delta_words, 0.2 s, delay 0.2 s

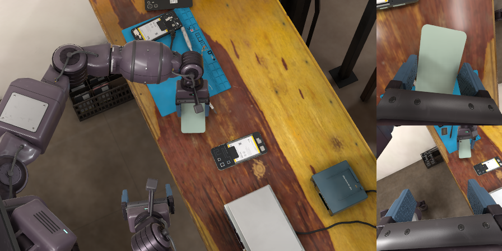R -141 1482 424, -12 60 79, 99 2 14, 94. L -34 1785 786, 1 91 -41, -100 0 -1, 74. Camera 2600, -3 92 38, 100 3 0

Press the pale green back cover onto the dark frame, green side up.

R right 0 L right 45 down 1 near 24 tipnear 1 ccw 35 close 10
